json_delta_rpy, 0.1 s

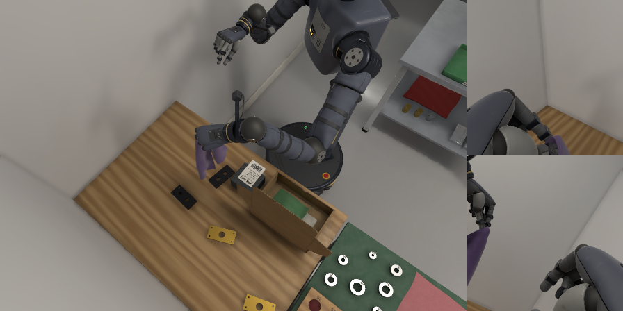R 495 15 503, 57 43 -70, 61 35 71, 13, tips 15 27 124, 15 67 126, 7 44 74, -10 40 66, -22 39 60. L 632 292 502, 22 -55 -81, -98 -8 -20, 0, tips 16 -39 125, 17 -52 126, 7 -45 63, -10 -43 56, -22 -42 51. Base. Camera 618 841 1386, -7 -44 -89, -97 24 -5

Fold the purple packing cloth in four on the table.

{"right": {"position": {"x": -0.1, "y": 0.8, "z": -0.1}, "rotation": {"roll": 0.0, "pitch": 0.0, "yaw": 0.3}}, "left": {"position": {"x": 4.3, "y": -9.8, "z": 0.1}, "rotation": {"roll": -0.2, "pitch": -0.1, "yaw": -0.8}, "grip": 0.01}, "base": {"forward": 0.0, "left": 0.0, "turn_left": 1.0}}
